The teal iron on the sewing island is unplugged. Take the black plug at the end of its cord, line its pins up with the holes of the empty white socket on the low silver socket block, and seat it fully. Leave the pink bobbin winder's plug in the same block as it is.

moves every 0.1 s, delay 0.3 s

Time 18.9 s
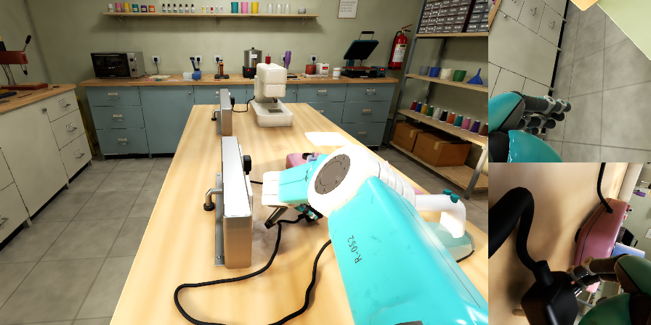C525 R542588373578563503495502600033t511510582i516553583m504552583r494527540l486526536e532537310 L463602263500600499577499436064t510508581i514431582m503430583r492430580l481431568e474596207 E450525

R506499495500500493500e491502502
Re494501502
hold
hold
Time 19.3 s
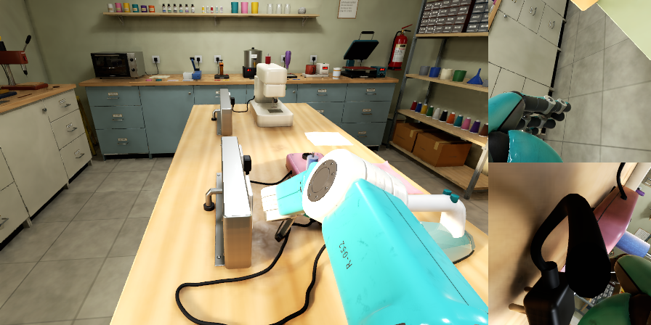C525 R546589370588547502496504600033t510510583i516553583m504552583r494527540l486526536e529538310 L463602263500600499577500436064t510508581i514431582m503430583r492430580l481431568e474596207 E450525

R499490497500500502500t499508499i499495500m500496499
R498480497500500505500t500516497i499491499m500492498r500501499
R497473497500500508500t501524493i499487498m500489497l500501499
R496470497500500511500t501525492m500489496r500500498
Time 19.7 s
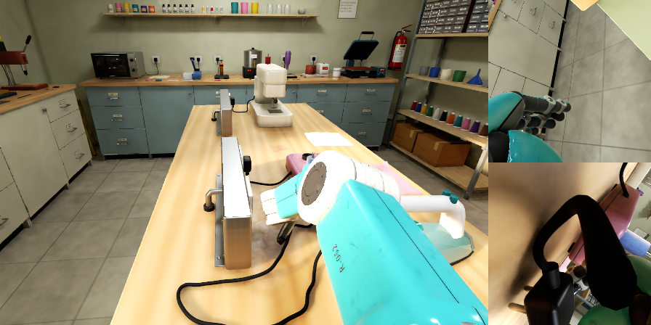C525 R546588370588548501496504600033t510510583i516553583m504552583r494527540l486526536e530537310 L463602263500600499577499436064t510508581i514431582m503430583r492430580l481431568e474596207 E450525

R494473498500499515500t502525492i499486497m499487496r500500498l501501499
R493479498500499517500l500501499
R493484497500500518500l500500499
R492488497500500518500
